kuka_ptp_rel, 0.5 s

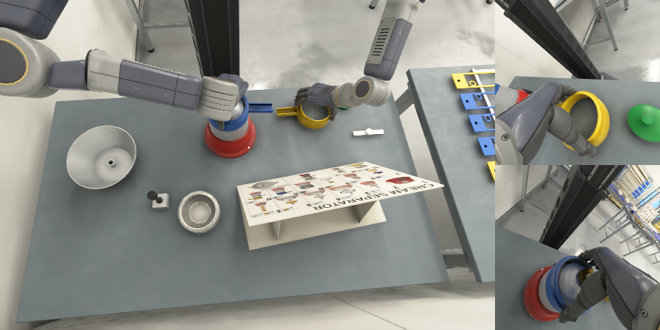R joints 38 64 -112 95 99 -73 -96, 277 -80 172, -1 -1 -100, -87 50 0, 96, tips 15 -20 119, 22 108 123, 4 106 126, -13 102 123, -28 98 105. L joints 55 53 -120 69 93 -74 -130, 297 220 35, 0 0 -100, 87 50 0, 96, tips 16 19 120, 21 -107 124, 4 -105 125, -13 -103 122, -28 -99 105. Torso joints 744. Base. Camera 655 -171 791, -30 13 -94, 34 94 2

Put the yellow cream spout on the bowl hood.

R: PTP_REL {A1 0.24, A2 2.90, A3 1.70, A4 2.87, A5 2.33, A6 -0.89, A7 2.35}
R: SET_thumb({thumb_x 1.1, thumb_y -15.9, thumb_z -6.4})
R: SET_index({index_x 0.7, index_y 23.2, index_z -9.2})
R: SET_middle({middle_x -0.1, middle_y 16.1, middle_z -5.8})
R: SET_ring({ring_x -0.2, ring_y 9.0, ring_z -3.6})
R: SET_little({little_x 0.0, little_y 7.4, little_z -4.3})
L: PTP_REL {A1 2.96, A2 10.63, A3 3.99, A4 19.58, A5 4.36, A6 -5.60, A7 13.46}
L: GRIP(95.2)
